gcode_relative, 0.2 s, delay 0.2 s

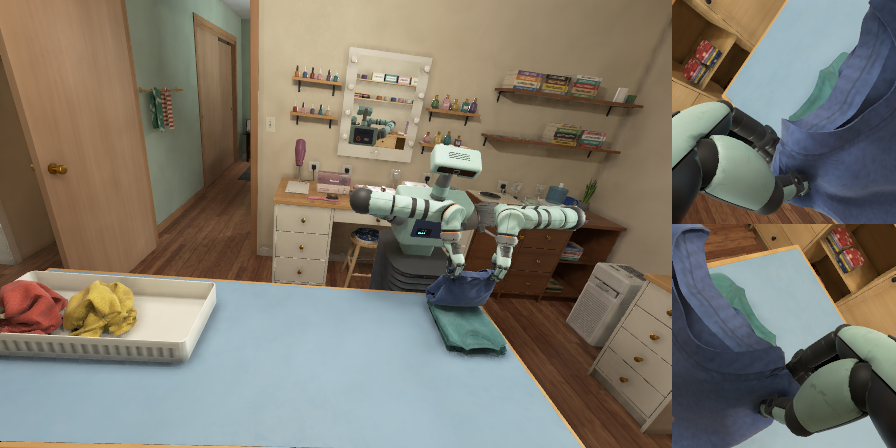R 471 -73 995, -20 -4 -98, 96 21 -21, 0, tips 14 33 104, 18 48 106, 6 44 104. L 470 86 993, -20 4 -98, -96 20 20, 3, tips 15 -32 104, 18 -47 105, 7 -48 105. Base. Camera 1297 -572 1514, -91 11 -41, 7 99 11

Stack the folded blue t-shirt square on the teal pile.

T1 G91 G1 X7.6 Y0.1 Z-7.7
T2 G91 G1 X7.2 Y0.1 Z-7.7 A0.0 B0.0 C0.0 S0.0
